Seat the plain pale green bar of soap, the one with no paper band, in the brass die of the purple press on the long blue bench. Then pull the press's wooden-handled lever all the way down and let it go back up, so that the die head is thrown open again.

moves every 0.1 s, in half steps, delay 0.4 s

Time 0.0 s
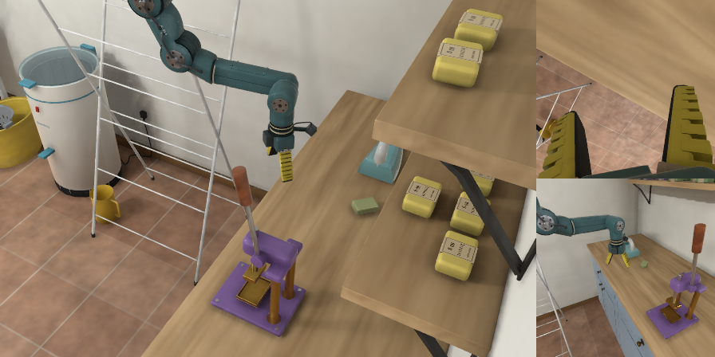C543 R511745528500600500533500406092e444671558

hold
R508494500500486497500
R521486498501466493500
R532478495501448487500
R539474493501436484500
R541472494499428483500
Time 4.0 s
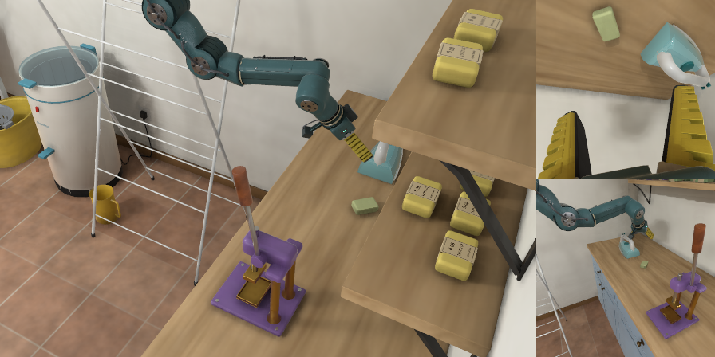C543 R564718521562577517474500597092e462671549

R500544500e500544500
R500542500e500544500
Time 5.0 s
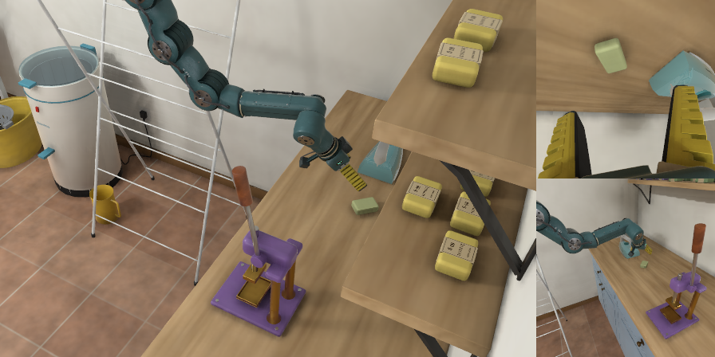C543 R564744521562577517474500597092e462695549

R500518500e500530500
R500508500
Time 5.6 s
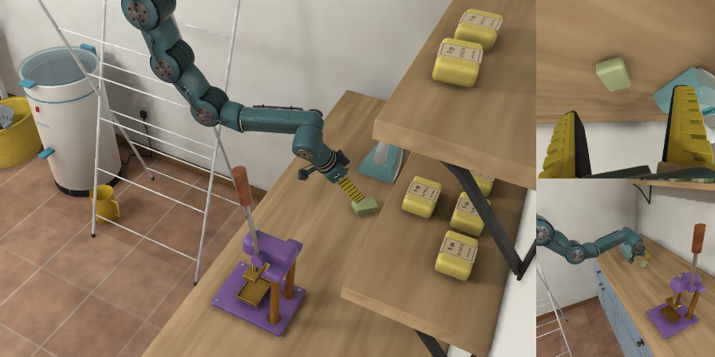C543 R564754521562577517474500597092e462708549

R514520497500500500491
R528540496500502500482
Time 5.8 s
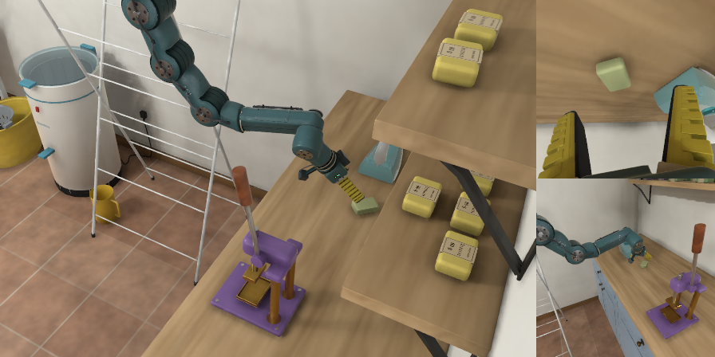C543 R564754521562577517474500597092e462708549

R538548494
R537552496500500500491
R531548496
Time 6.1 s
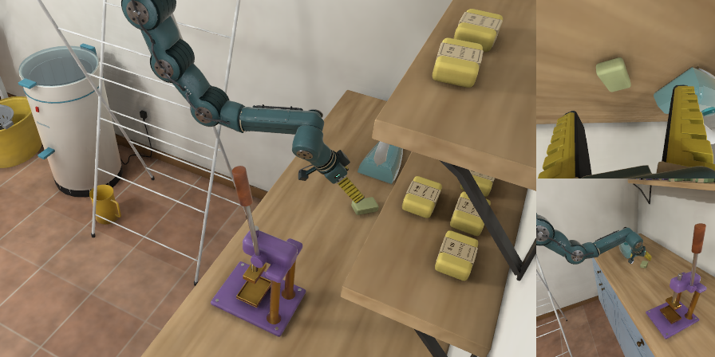C543 R564754521562577517474500597092e462708549

R524542501
R517534502
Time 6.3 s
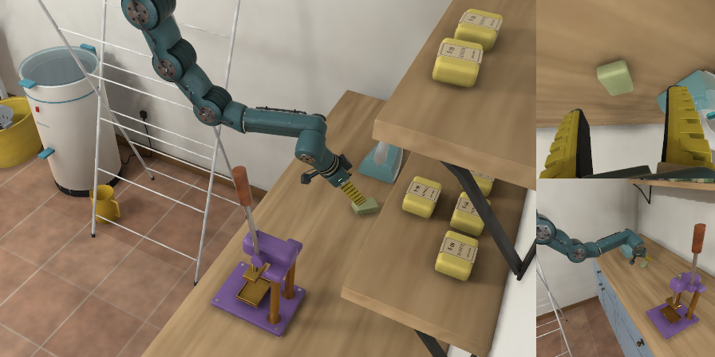C543 R566757521562577517474500597085e465707548

R511524502
R506512500
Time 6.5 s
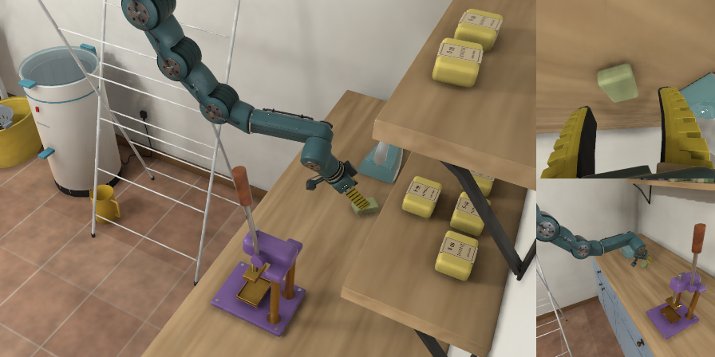C543 R571764520562577517474500597071e471704547

hold
hold
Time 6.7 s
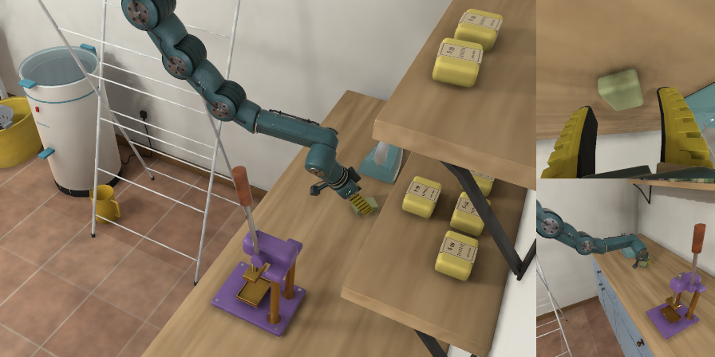C543 R573769520562577517474499597071e475700546

R500500500500500500461
hold
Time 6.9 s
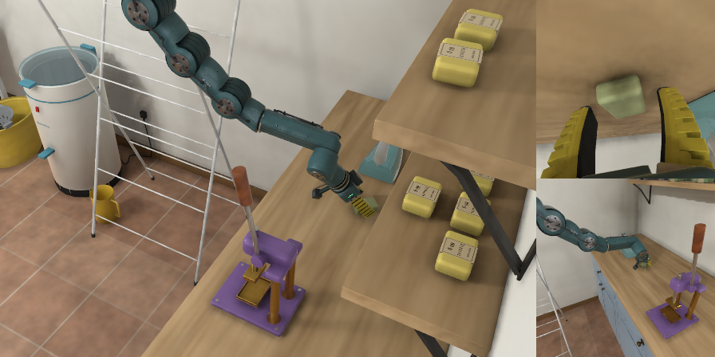C543 R575771520562577517474500597071e478698545

R500500500
hold
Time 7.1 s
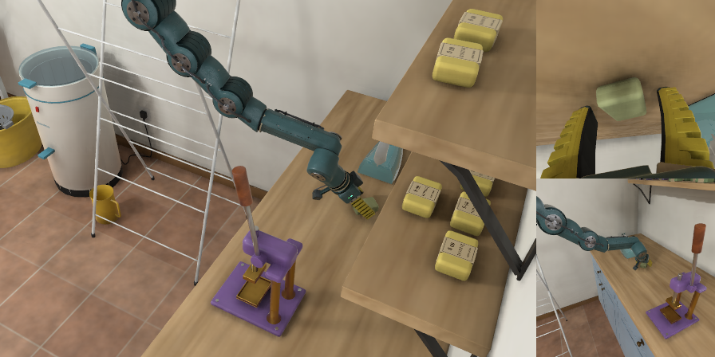C543 R575772520562577517474500597071e478697545

hold
hold
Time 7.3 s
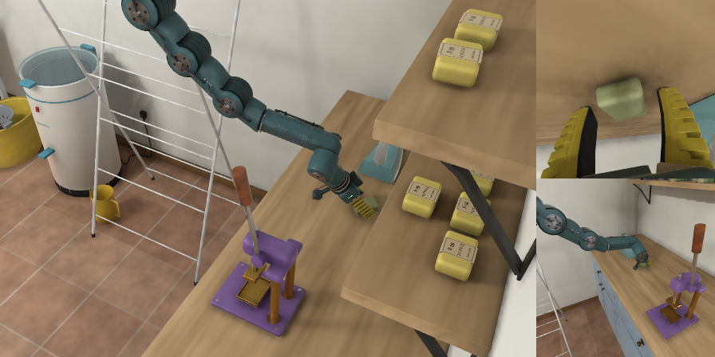C543 R575772520562577517474500597071e478697545

R500498500
R499486501
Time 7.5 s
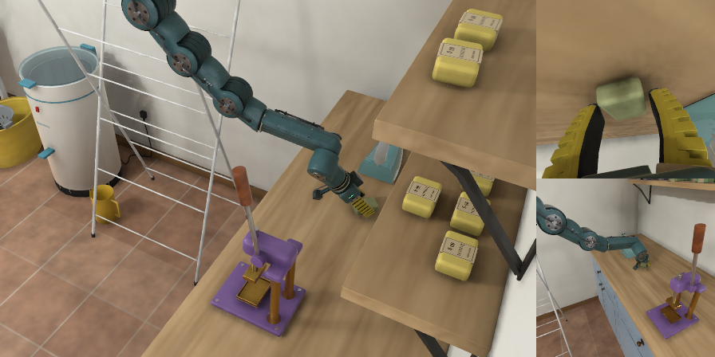C543 R575772520562577517474500597050e478697545

R497466500
R494444497
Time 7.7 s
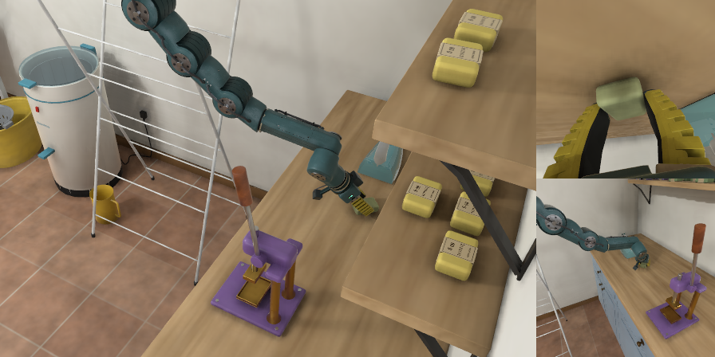C543 R575772520562577517474500597043e478697545

R493436496
R494456497
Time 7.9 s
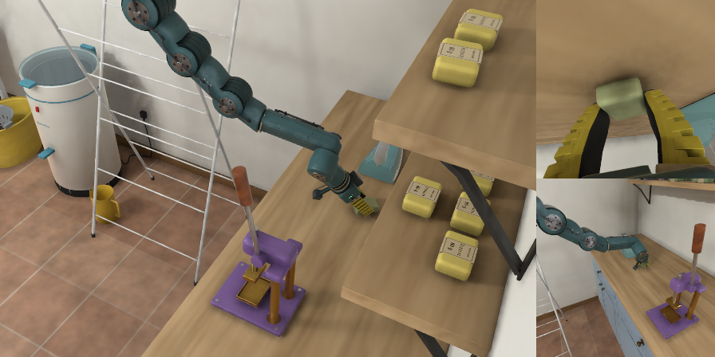C543 R575772520562577517474500597043e478698545

hold
hold
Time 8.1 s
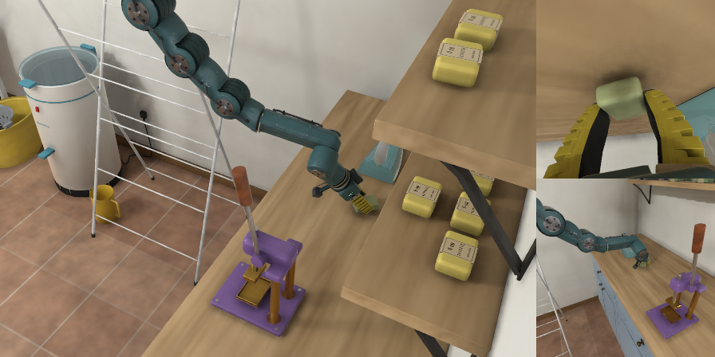C543 R575768520562577517474500597043e476700546

hold
hold
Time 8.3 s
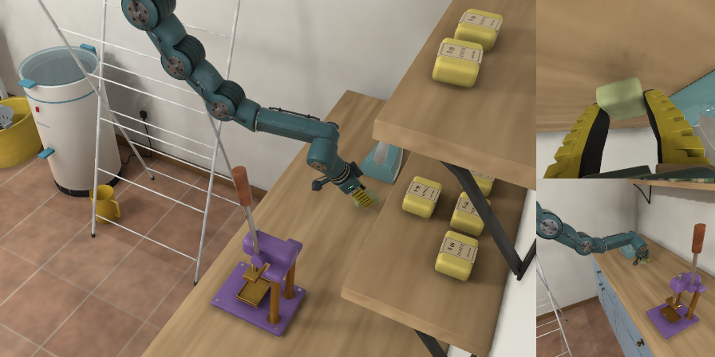C543 R573761520562577516474500597043e473702547

R481498482505518510500
R461496463509536522500
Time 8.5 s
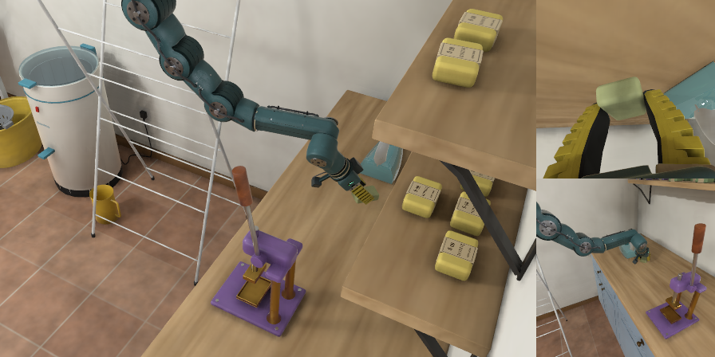C543 R573760520562577517474500597043e472702547

R443498450512550531500
R436496443514558532500
R431498439511564532500
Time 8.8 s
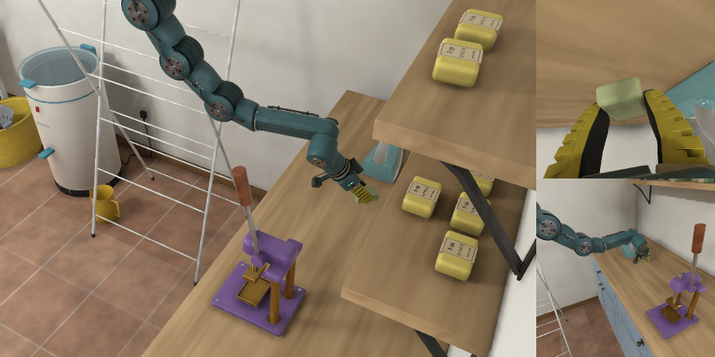C543 R573760520562577517474500597043e472702547

R430498437507566531500
R431496439502568527500
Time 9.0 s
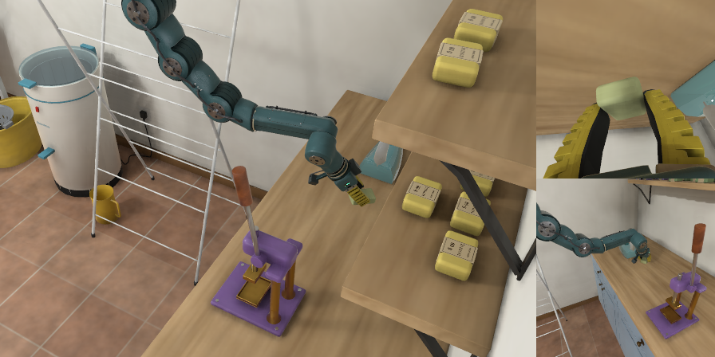C543 R571759517559579513483496598043e471703547

R430496437499570524500
R430498437496572521500
